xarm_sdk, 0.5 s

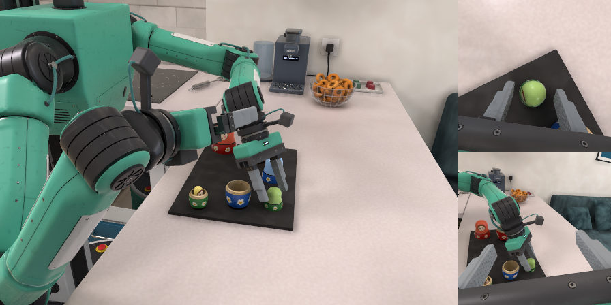R 484 -406 1130, 44 89 -14, 87 -38 31, 110. L 585 -226 897, 38 -32 -87, -65 -76 0, 56. Camera 561 -927 1336, -10 89 -45, 99 12 2
right.set_servo_cartesian([484.0, -405.7, 1130.2, 114.5, -70.0, 130.4])
right.set_gripper_position(850)
left.set_servo_cartesian([585.2, -226.5, 897.5, -179.8, -29.9, -40.5])
left.set_gripper_position(429)

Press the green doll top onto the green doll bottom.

right.set_servo_cartesian([484.0, -405.8, 1130.1, 114.5, -70.0, 130.4])
left.set_servo_cartesian([585.2, -226.3, 897.2, -180.2, -29.8, -40.3])
left.set_gripper_position(152)
